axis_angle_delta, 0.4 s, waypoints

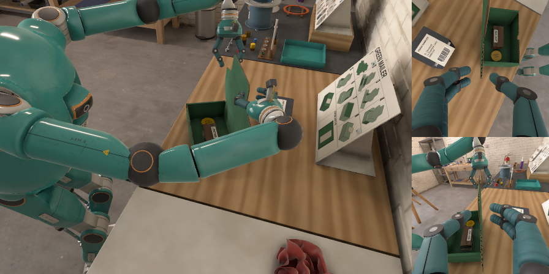R 655 -117 267, -2 97 -26, 100 1 -7, 33, tips 0 -25 145, 12 25 146, -12 25 146. L 652 166 208, -6 -47 -88, -100 1 6, 33, tips 0 25 145, 12 -25 146, -12 -25 146. Base. Camera 423 -755 742, 12 71 -70, 99 -15 1

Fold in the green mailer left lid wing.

right position: -0.1 2.5 -0.6; rotation: -0.01 -0.53 -0.85 0.4; gripper: 2.3; thumb: 0.0 0.6 -0.1; index: 0.0 -0.5 -0.1; middle: 0.0 -0.6 -0.1
left position: -0.3 -1.3 -2.3; rotation: -0.95 -0.01 0.31 0.2; gripper: 2.3; thumb: 0.0 -0.6 -0.1; index: 0.0 0.6 -0.1; middle: 0.0 0.6 -0.1
base: 0.0 0.0 0.0
